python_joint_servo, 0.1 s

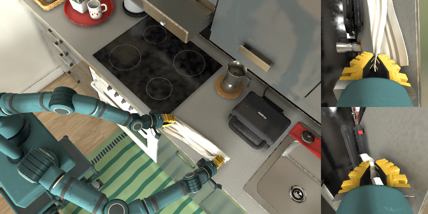R joints -101 -78 -97 62 117 -17 51, 656 -676 939, 93 -10 -36, -36 -3 -93, 1. L joints -51 84 -14 63 39 -23 60, 645 -375 935, 79 -48 -37, -32 19 -93, 0. Torso joints 106. Camera 170 -710 2226, 34 30 -89, 71 -71 3
right.servo_j([-1.763, -1.364, -1.691, 1.086, 2.044, -0.305, 0.885])
right.gripper.move(0.001)
left.servo_j([-0.887, 1.459, -0.253, 1.097, 0.684, -0.406, 1.047])
left.gripper.move(0.000)
torso.move(0.106)

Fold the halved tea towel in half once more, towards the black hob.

right.gripper.move(0.002)
